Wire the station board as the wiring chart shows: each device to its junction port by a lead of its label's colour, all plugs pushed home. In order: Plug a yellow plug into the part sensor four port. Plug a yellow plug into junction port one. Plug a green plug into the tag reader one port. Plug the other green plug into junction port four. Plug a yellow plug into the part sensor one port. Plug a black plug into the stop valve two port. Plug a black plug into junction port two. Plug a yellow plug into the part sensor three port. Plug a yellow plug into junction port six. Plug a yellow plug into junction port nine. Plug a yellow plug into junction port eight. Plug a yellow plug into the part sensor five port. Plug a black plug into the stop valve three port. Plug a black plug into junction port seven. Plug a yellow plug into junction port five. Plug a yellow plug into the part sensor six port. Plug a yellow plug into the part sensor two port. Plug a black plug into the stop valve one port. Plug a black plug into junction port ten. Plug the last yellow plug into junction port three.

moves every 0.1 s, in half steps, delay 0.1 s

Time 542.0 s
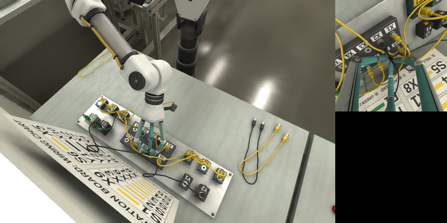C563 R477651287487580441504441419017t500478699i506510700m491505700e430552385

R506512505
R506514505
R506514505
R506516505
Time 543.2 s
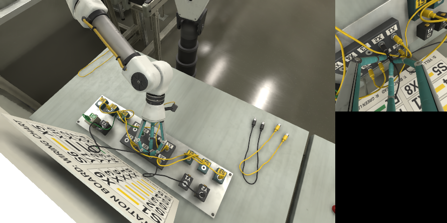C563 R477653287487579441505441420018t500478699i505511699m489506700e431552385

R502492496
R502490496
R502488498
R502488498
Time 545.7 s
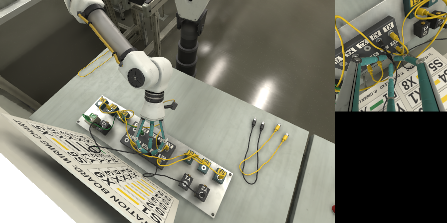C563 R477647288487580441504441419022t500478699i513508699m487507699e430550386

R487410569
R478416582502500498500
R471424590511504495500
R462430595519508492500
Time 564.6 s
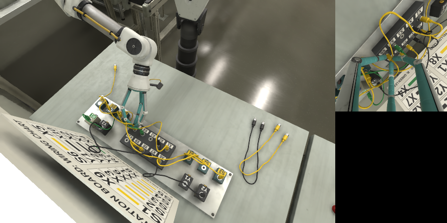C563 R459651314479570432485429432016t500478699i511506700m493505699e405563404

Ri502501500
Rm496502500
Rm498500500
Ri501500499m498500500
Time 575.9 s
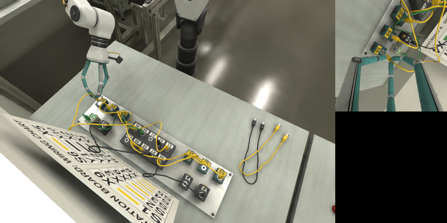C563 R415647347474571435468430436014t500478699i508503700m492504700e381563458

R504506500493498505500
R504506500
R504506502
R504504502
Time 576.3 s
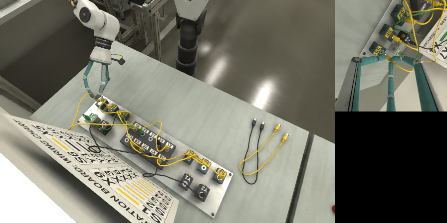C563 R415648347472566430472425440014t500478699i508503700m492504700e380565458

R504504502
R502502500e500496502
R502502500
hold
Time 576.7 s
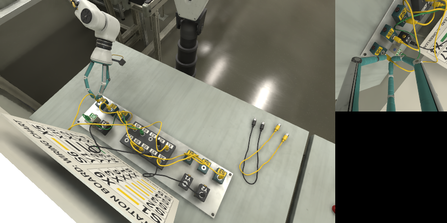C563 R415650347472566430472425440014t500478699i508503700m492504700e380566458

R504502500
hold
R504504500
hold
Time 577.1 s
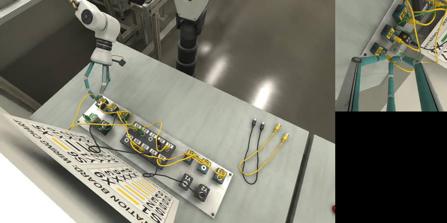C563 R415650347472566430472425440014t500478699i508503700m492504700e381565457

R502502500
hold
hold
R504504502
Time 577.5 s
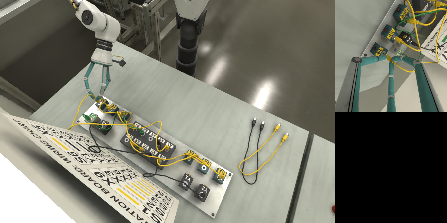C563 R415651347472566430472425440014t500478699i508504700m492505700e381565457

R504506502
R504510502
R504510502
R504510502
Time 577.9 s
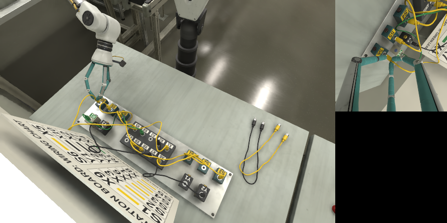C563 R415651347472566430472425440015t500478699i508504700m492506700e381566457

R504508502i499499499m501498499
Rm501496499
Rm502493498
Rm503491498
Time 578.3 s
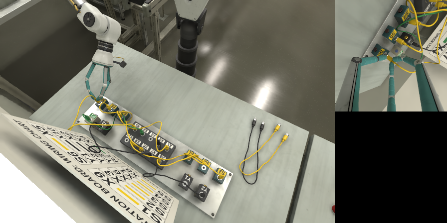C563 R415652347472565430472424441017t500478699i509507700m491507700e381567457

Rm503491499
hold
hold
R504506502
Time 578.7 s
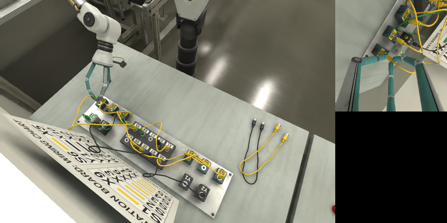C563 R415652347472565430472424441016t500478699i509506699m491505700e381567457

R504508502
R506510503
R506512503
R504510502i498495499m502501500
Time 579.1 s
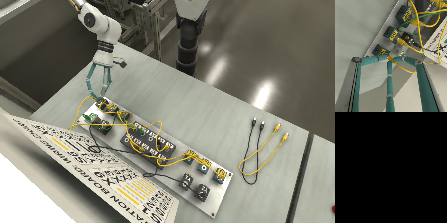C563 R416653347472565430472424441017t500478699i510509700m491499700e381567457

R504510504i498493499m501502500
hold
R502502500i498500500
Ri500504500m501500500
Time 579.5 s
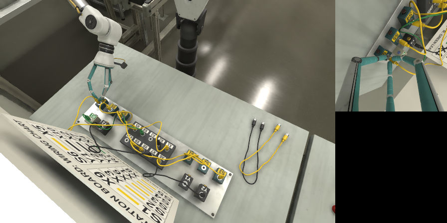C563 R416655348472566430472425440014t500478699i509503699m491500700e381568456

Ri501504501m501499500
hold
R502498500
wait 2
Ri504502499m497502499
Ri503502499
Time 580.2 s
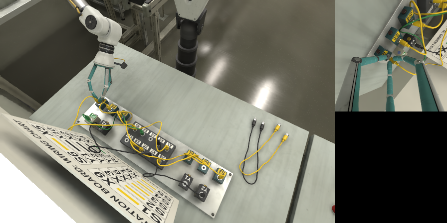C563 R416655348472566430472425440016t500478699i511506700m491500700e381568456

Ri504502499m497502499
Ri502501500m496504500
Rm496506500
hold
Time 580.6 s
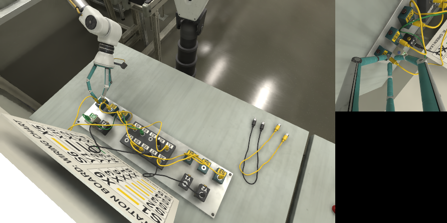C563 R415655347472566430472425440023t500478699i515508699m487504699e381568456

Rm499504500
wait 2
R504490500
R502484498
R500478496
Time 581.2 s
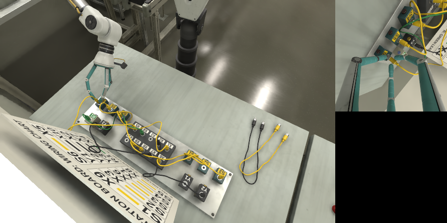C563 R416655347472566430472425440025t500478699i515509699m485509699e381568456

R501476494
R501478494
R501482494
hold
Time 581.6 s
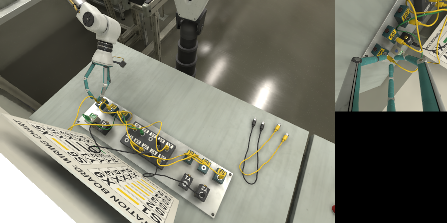C563 R415652347472566430472425440025t500478699i515509699m485509699e381566457

hold
R502496500
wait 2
R502498498
R502498496
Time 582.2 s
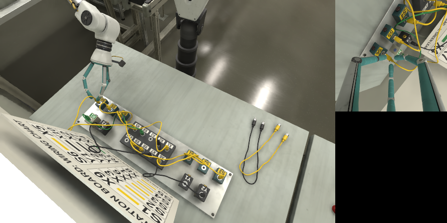C563 R415651346472566430472425440025t500478699i515509699m485509699e381566457

hold
hold
hold
R502498500i497498501m503498501
hold
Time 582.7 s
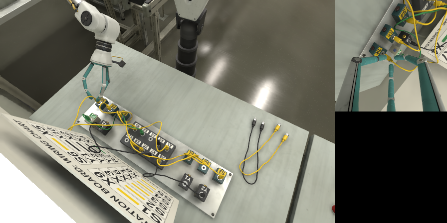C563 R415651346472566430472425440025t500478699i515509699m485509699e381566457

Ri496498501m503498501
Ri495497499m505497499
Ri495498499m505497499
hold
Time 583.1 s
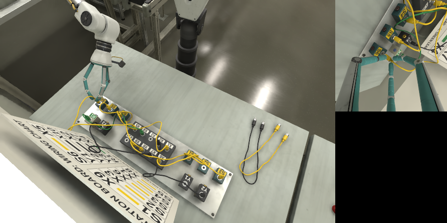C563 R415651345472566430472425440017t500478699i510505700m490506700e381566457

Ri497499500m503499500
Ri495498499m504498500
Ri494498499m505498499
Ri494498498m506498499
Ri493498498m507498498
Ri493498497m507498497
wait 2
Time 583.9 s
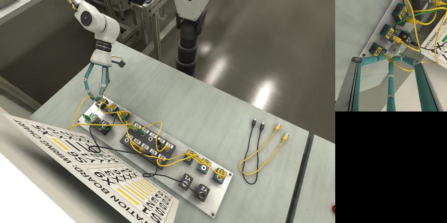C563 R415651345472566430472425440014t500478699i508504700m492504700e381566457

hold
R504500502
R503502506
R503504508
R503506508
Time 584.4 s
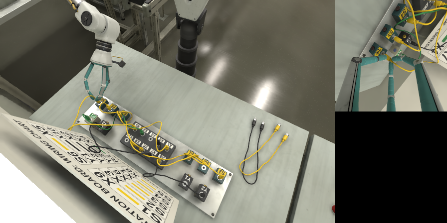C563 R415651346472566430472425440014t500478699i508505700m492505700e381566457

R505508507
R506508505
hold
hold
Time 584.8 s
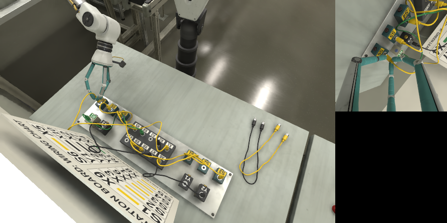C563 R415652347472566430472425440013t500478699i507505699m493505699e381567457

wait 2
R504502500
R504504500
R504506500
R504508500
R504508500
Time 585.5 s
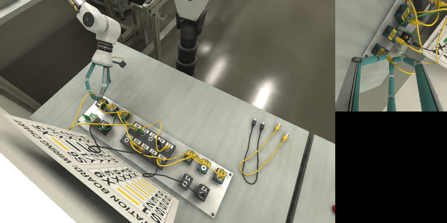C563 R415652347472566430472425441014t500478699i507506699m493506699e381567457

R504510500
R504510500i501497500
R504510500
Rm503495499
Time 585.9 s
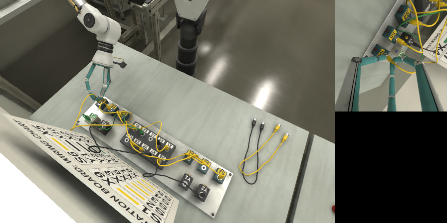C563 R415653346472565429472424441016t500478699i508508700m494508699e381567457

Ri497495499m500494499
Ri497495499
Ri498496499
hold
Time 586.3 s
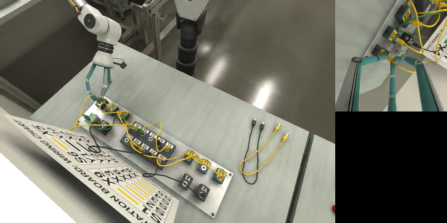C563 R415653346472565429472424441018t500478699i510508700m494509699e381568456

hold
R502506504
R501508506
R501510508
R501510508
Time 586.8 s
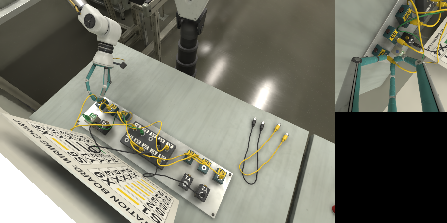C563 R415654347472565430472424441018t500478699i511508700m492508699e381568457

R501506506
R503502506i498497499
Rm504497498
Ri498497499
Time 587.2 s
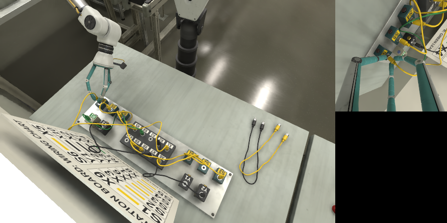C563 R415655347472566430472425440019t500478699i512508701m491506699e381568457

Ri499496500m504498499
hold
hold
hold
hold
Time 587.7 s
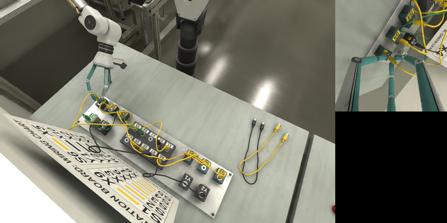C563 R415655347472566430472425440019t500478699i514507702m491506699e381568457

hold
hold
Ri503502500m496502499
Ri505503500m497502499
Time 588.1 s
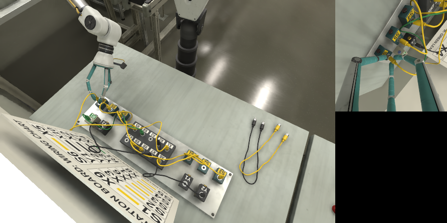C563 R415655347472566430472425440020t500478699i514507702m491506699e381568457

Rm497502499
Ri501501499m495502500
Rm496501501
Ri498500499
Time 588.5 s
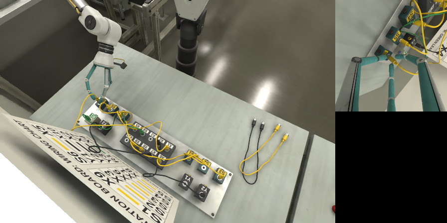C563 R415655348472566430472425440026t500478699i518509701m486509699e381568457

Ri499501499
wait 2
R504488500
R504482498
R504476498
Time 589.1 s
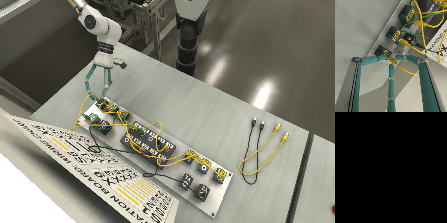C563 R415655348472566430472425440027t500478699i517510700m484509699e381568457

R504478498
R504482498
R504486498
R504492500
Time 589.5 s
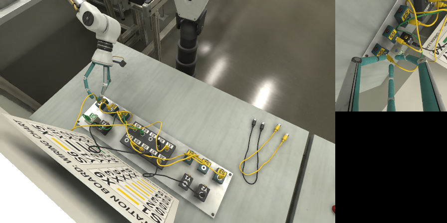C563 R415652347472566430472425440027t500478699i517510700m484509699e381567458

hold
hold
hold
Ri491495500m508495500
hold
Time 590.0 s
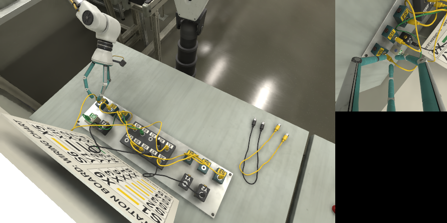C563 R415651347472566430472425440027t500478699i517510700m485509699e381566458

hold
hold
Ri496498499m502499500
Ri494497498m503498500
Ri493496497m504498499
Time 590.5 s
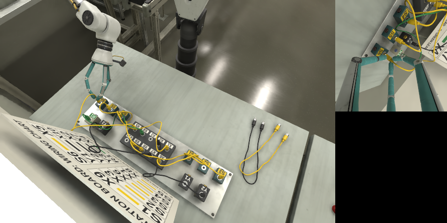C563 R415651347472566430472425440016t500478699i509505700m491505700e381566458

Ri492495497m506498499
Ri492495497m507498498
Ri492496497m508498497
hold
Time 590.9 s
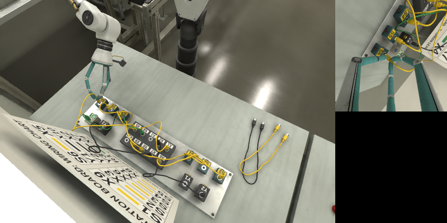C563 R415651347472566430472425440014t500478699i508504699m491504700e381566458

hold
Ri487494494m512495494
Ri484493493m516493493
Ri481493492m519493492
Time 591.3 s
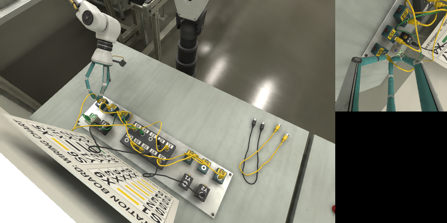C563 R415651347472566430472425440013t500478699i507503699m492503699e381566458

Ri480494492m520494492
Ri480496492m520496492
Ri479497492m521497492
hold
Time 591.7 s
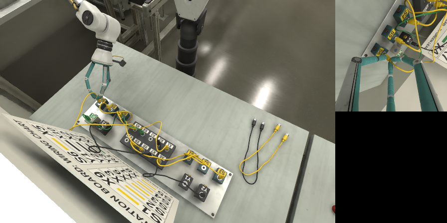C563 R415651347472566430472425440011t500478699i506502698m493502699e381566458

hold
Ri498496498m503496498
hold
hold
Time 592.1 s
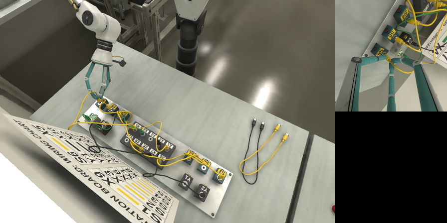C563 R415651347472566430472425440009t500478699i503504698m497504698e381566458

Rt500500501i495495498m506494497
Ri501499499m500498498
Rt500501501i508503499m493503498
Rt500502500i508504498m492504498
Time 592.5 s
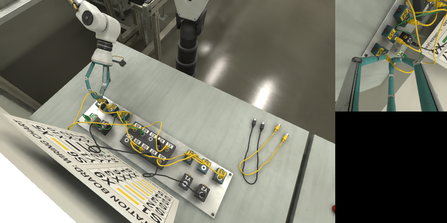C563 R415651347472566430472425440011t500477700i505504697m495504698e381566458

Rt500502499i508504498m491505499
Rt500500499i504503500m495503501
Ri500500503m500500503
Rt500499500i498499503
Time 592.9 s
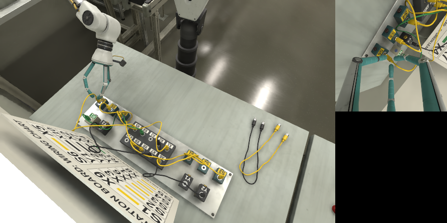C563 R415651347472566430472425440024t500479700i514508696m485509697e381566458

Ri497498502m503498502
hold
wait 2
R502498498i500500501
R501500494
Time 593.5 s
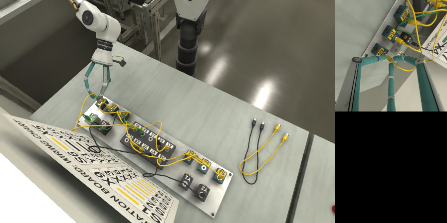C563 R415651347472566430472425440019t500478700i511507699m489507700e381566458

R499500492
R499500492502500500500e500492496
R500496496506500497500
R502494500515500493500
